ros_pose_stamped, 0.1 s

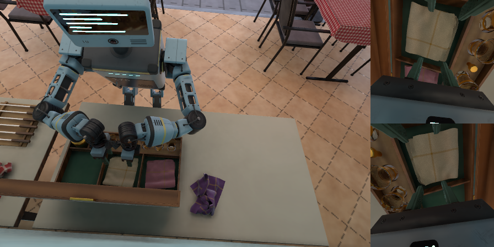R 539 -40 110, 19 7 -98, 98 0 19, 46. L 542 71 112, 19 -7 -98, -98 0 -19, 46. Base. Camera 849 292 1022, -50 3 -86, -5 100 6
right_pose: {position: {x: 0.5388, y: -0.0401, z: 0.1102}, orientation: {x: 0.702, y: 0.705, z: 0.093, w: 0.042}}
right_gripper: {position: 0.0460}
left_pose: {position: {x: 0.5417, y: 0.0710, z: 0.1115}, orientation: {x: -0.700, y: 0.706, z: -0.093, w: 0.041}}
left_gripper: {position: 0.0459}
base: {forward: 0.0000, left: 0.0000, turn_left: 0.000}

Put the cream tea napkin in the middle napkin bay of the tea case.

right_pose: {position: {x: 0.5386, y: -0.0401, z: 0.1099}, orientation: {x: 0.702, y: 0.705, z: 0.092, w: 0.042}}
left_pose: {position: {x: 0.5402, y: 0.0710, z: 0.1052}, orientation: {x: -0.701, y: 0.707, z: -0.088, w: 0.036}}
left_gripper: {position: 0.0490}
base: {forward: -0.0001, left: 0.0001, turn_left: 0.000}
